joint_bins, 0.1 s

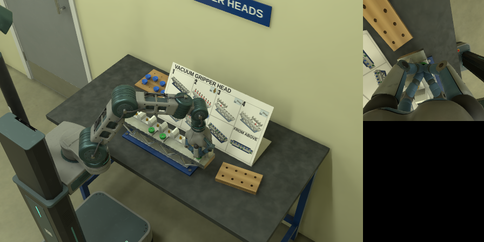R joints 100 -55 28 86 0 66 -159, 333 -470 153, 0 0 -100, -41 91 0, 3, tips 0 -11 156, 10 0 156, 0 11 156, -10 0 156. Torso joints 592. Base. Camera -648 -1170 1579, 55 44 -71, 60 -80 -3

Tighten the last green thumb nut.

127 129 128 129 128 127 138 1 128 128 128 128 128 128 128 128 128 128 128 128 128 128 128 128
